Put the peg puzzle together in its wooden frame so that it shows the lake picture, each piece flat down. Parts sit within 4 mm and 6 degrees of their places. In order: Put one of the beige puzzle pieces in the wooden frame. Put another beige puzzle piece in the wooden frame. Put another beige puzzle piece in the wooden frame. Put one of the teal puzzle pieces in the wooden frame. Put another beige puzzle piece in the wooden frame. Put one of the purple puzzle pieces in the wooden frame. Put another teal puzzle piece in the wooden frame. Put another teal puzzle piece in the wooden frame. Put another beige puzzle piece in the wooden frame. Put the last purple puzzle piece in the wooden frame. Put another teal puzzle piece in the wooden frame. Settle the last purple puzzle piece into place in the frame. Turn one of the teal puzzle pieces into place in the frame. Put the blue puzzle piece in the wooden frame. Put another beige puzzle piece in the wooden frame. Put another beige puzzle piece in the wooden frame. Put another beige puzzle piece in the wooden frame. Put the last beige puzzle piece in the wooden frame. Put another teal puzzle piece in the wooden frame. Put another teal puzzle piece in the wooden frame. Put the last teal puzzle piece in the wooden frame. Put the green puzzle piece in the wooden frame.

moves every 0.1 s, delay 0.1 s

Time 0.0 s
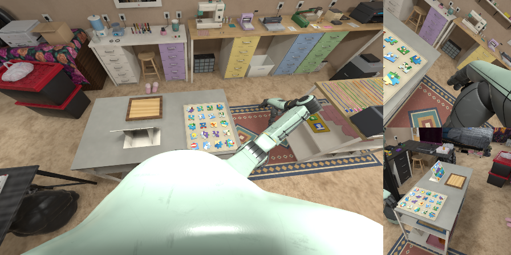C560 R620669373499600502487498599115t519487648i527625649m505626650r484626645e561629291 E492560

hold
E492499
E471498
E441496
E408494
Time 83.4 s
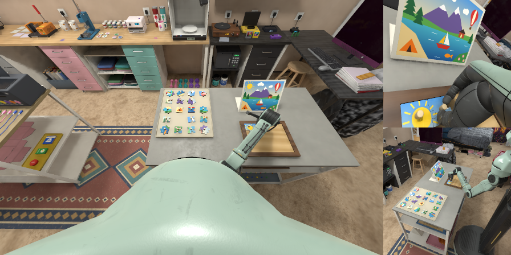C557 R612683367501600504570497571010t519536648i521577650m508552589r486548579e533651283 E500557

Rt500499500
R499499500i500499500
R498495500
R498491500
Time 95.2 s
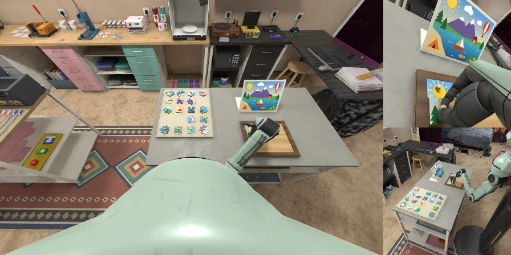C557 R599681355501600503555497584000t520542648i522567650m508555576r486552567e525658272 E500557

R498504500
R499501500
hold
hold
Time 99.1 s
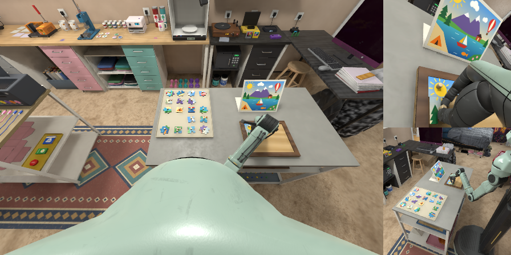C557 R599681355501600496554503584000t520542648i522567650m508555576r486552567e526657275 E500557

hold
R498501500
hold
hold
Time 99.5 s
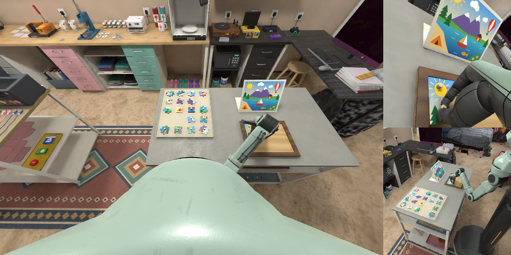C557 R599681355501600496554503584000t520542648i522567650m508555576r486552567e526657275 E500557

hold
hold
hold
R499501500501500500500
R499501500502500500500
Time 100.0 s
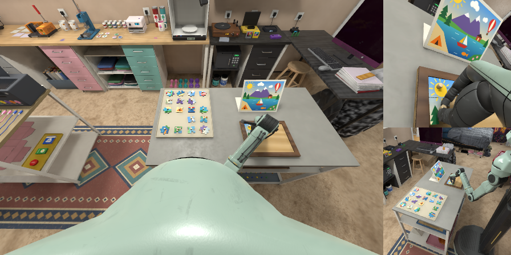C557 R599681355501600496554503584000t520542648i522567650m508555576r486552567e526657275 E500557

R499501500502500500500
R498502500502500500500
R498502500503500500500
hold
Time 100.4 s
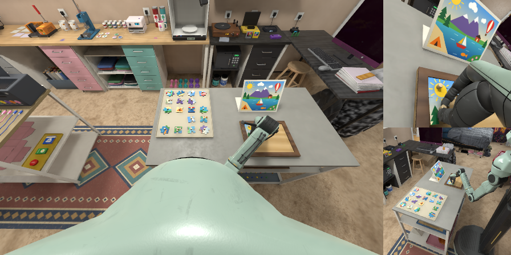C557 R598681355501600500554500584000t520542648i522567650m508555576r486552567e525657273 E500557

R498502500502500500500
R499502500502500500500
R499502499
hold
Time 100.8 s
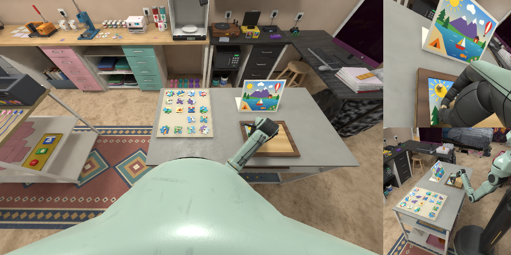C557 R599682355501600503554497584000t520542648i522567650m508555576r486552567e525658272 E500557

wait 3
R498501501
hold
hold
R499501501
hold
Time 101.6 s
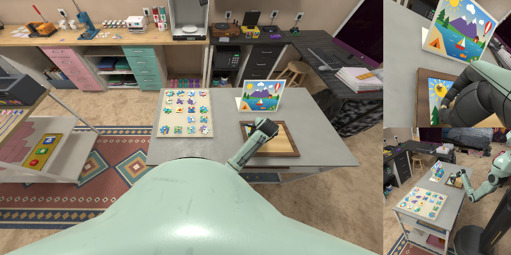C557 R598682355501600503554497584000t519542648i522567650m508555576r486552567e525658272 E500557

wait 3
Rt501506498i501494498
Rt499500500i500499500
Rt500499500i500501500
hold
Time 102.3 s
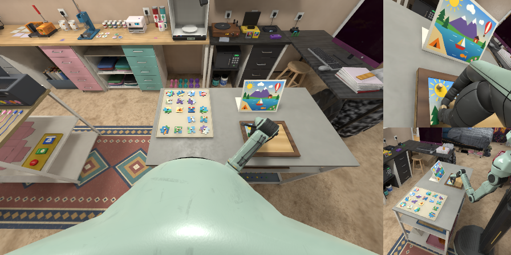C557 R599682356501600503554497584001t519541648i522568651m508555576r486552567e525658272 E500557

Rt501500500i500501500
Rt501499500i500501500
Rt500495500i499505500m500500501r500500501
Rt500492500i499510499m500501504r500498505
